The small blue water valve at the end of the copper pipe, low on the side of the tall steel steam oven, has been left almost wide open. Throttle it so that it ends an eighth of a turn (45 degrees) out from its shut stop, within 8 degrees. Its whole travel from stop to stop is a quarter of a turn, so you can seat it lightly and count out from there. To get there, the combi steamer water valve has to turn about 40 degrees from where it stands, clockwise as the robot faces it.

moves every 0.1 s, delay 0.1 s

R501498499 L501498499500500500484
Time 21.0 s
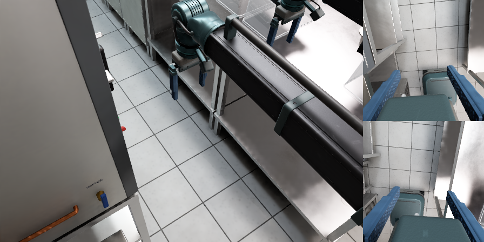C554 R574664442500600500584500554080e588601421 L504664397500600500584500554080e517601375

L499498492502500501500
L496498480505500504500
L493496466508501506500
L491495457510501508500
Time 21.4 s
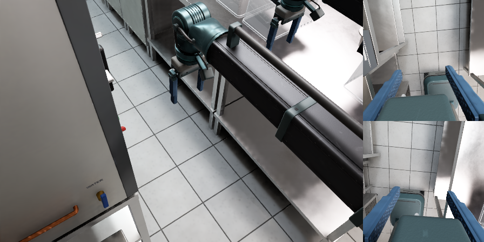C554 R574664442500600500584500554080e588601421 L503664391496600505584500554068e518601369

L489493453512501509500
R500498499 L487491453512502510500
L485489454512501510500
L483488455512501509500
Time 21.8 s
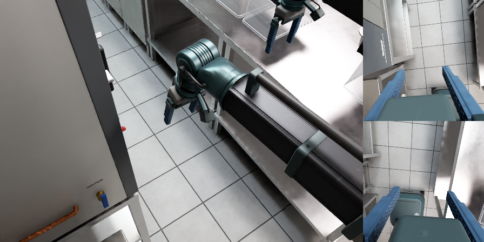C554 R574664442500600500584500554080e588601421 L497661371484596523585502552064e522601341

L482486455512501509500
L481484456512501510500
L479482457512501510500
L477481458512501510500
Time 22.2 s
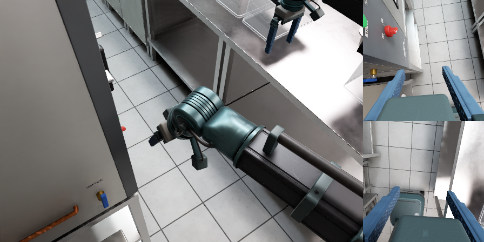C554 R574664442500600500584500554080e588601421 L488656352472587541586504551064e524601313

L475480459512501509500
L474479461511501509500
L472478463511501509500
L470478465511501509500
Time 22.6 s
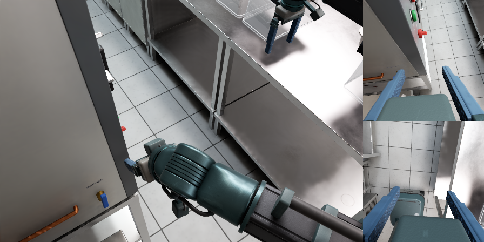C554 R574664442500600500584500554080e588601421 L476647335462574556586506551064e522601289

L467478466510501508500
L466479468509501507500
L468482473508500506500
L474486479505500505500
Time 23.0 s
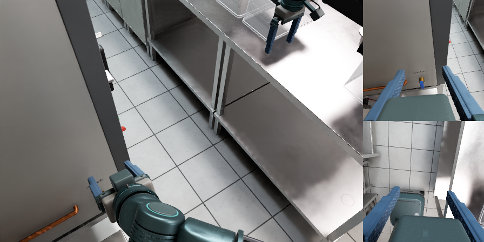C554 R574664442500600500584500554080e588601421 L461639321456560567586508550064e513601272

L484492487503500503500
L494496495
hold
hold
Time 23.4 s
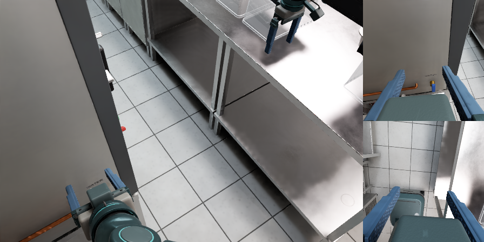C554 R574664442500600500584500554080e588601421 L454636317454556569586509550064e507601266

L502498499
hold
L501499499
R501501500e500503500 L501502500e500503501
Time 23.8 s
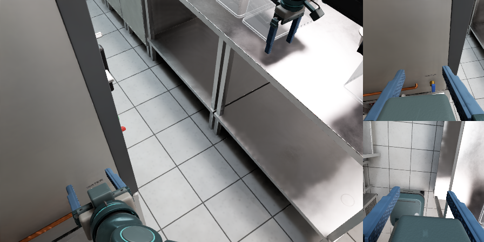C554 R574664442500600500584500555080e588601421 L455636317454556569586509551064e507601266

R501507500e500508500 L502507500e500508501
R501512499e500514500 L502512499e500514500
R501517499e500518500 L501517499e500518500
R501521499e500521500 L501521499e499521501
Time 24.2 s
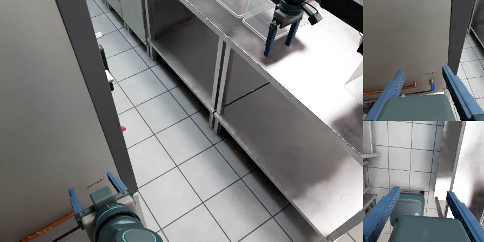C554 R574668442500600500584500554080e588604421 L455641317454556569586509551064e508604266

R501526499e500522500 L501526499e498522502
R501527500e500522500 L501526500e498522502
R501527500e500522500 L501525500e499522502
R502526499e500522500 L501523499e500522501
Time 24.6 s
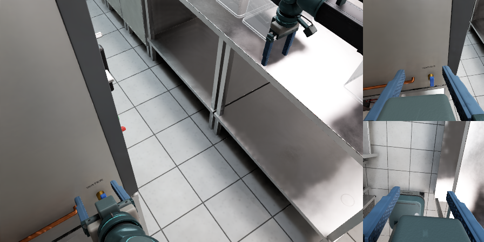C554 R573678442500600500584500555080e588614421 L455652317454557568586509550064e507614267

R502527499e500522500 L502523499e500522501
R501526499e500521500 L502523499e500521501
R501526500e500521500 L501523499e499521501
R501528500e500522500 L501524499e499522501
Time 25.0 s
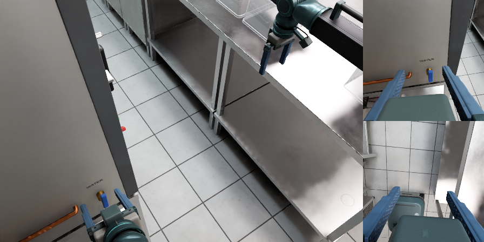C554 R574688442500600500584500554080e588624421 L455662317454557568586509550064e507624267

R501527499e500522500 L501523499e499522501
R501526499e500522500 L501522500e500522501
R501526499e500522500 L501523500e499522501
R501526500e500522500 L501523499e499522501
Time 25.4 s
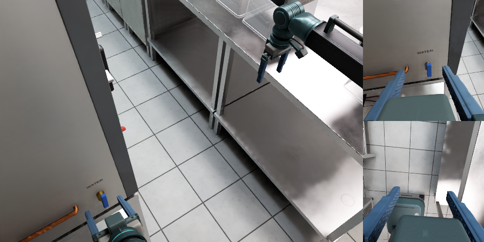C554 R574698442500600500584500554080e588634421 L455671317454557568586509551064e507634267

R501527500e500522500 L501523499e499522500
R501526499e500521500 L501523499e500521500
R501526499e500522500 L501523499e500522501
R501524499e500521500 L501521499e500521500
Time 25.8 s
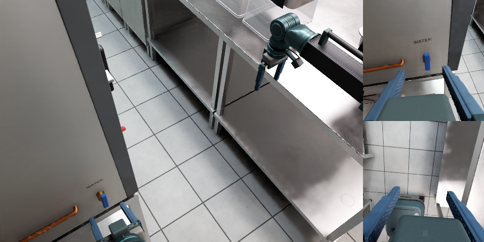C554 R574708442500600500584500554080e588644421 L455682317454557568586509550064e507644267

R501520500e500521500 L501517500e501521499
R501514500e500516500 L501511500e501516499
R501506499e500507500 L501505499e500507500
hold
